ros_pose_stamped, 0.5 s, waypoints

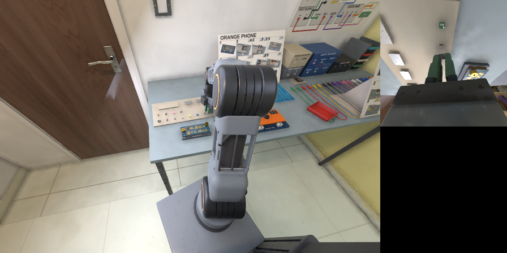R 428 -197 44, 0 0 -100, -100 -1 0, 10. Base. Head -27 51. Camera 8 131 545, 56 -29 -77, -46 -89 0
pose: {position: {x: 0.4285, y: -0.1973, z: 0.0442}, orientation: {x: 0.709, y: -0.705, z: 0.001, w: 0.000}}
gripper: {position: 0.0104}
base: {forward: 0.0000, left: 0.0000, turn_left: 0.000}
head: {pan: -0.478, tilt: 0.882}

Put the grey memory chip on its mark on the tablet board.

pose: {position: {x: 0.4077, y: -0.1533, z: 0.0477}, orientation: {x: 0.971, y: -0.241, z: 0.002, w: 0.000}}
gripper: {position: 0.0097}
base: {forward: 0.0002, left: 0.0000, turn_left: 0.000}
head: {pan: -0.476, tilt: 0.880}
